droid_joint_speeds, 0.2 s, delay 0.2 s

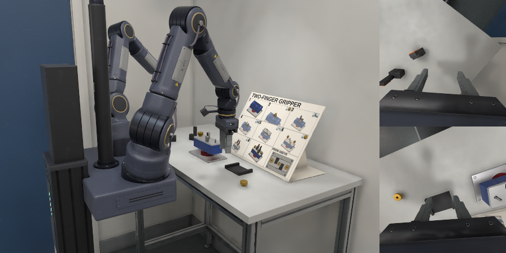R joints -42 32 -31 113 -5 44 32, 401 -118 943, 0 0 -100, 24 97 0, 47. L joints 17 18 -14 103 -17 50 8, 390 421 952, 0 0 -100, -46 89 0, 66. Torso joints 531. Base. Camera -314 -1079 1326, 49 84 -24, 87 -50 0

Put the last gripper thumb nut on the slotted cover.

[1.16, -0.18, 0.46, 0.14, -0.48, -0.23, -2.50, 0.57, 0.00, 0.00, 0.00, 0.00, 0.00, 0.00, 0.00, 0.40, 0.000, 0.000, 0.000, 0.00]
